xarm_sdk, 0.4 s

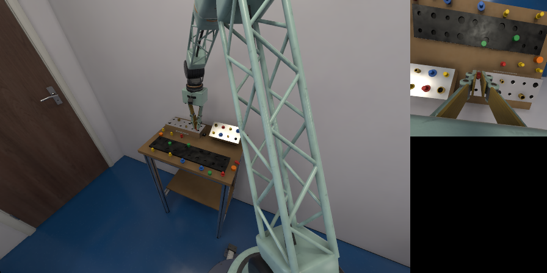R 803 -48 985, 2 -1 -100, 70 71 1, 12. Base. Head -21 39. Camera 60 179 1523, 72 -28 -63, -36 -93 0
arm.set_servo_cartesian([803.3, -48.1, 985.0, 179.7, 0.9, 135.2])
arm.set_gripper_position(59)
base.move(0.0, 0.0, 0.0)
head.move(-21.0, 39.1)

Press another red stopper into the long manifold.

arm.set_servo_cartesian([816.6, -62.5, 973.6, 179.8, 2.0, 135.2])
arm.set_gripper_position(51)
head.move(-20.9, 39.1)
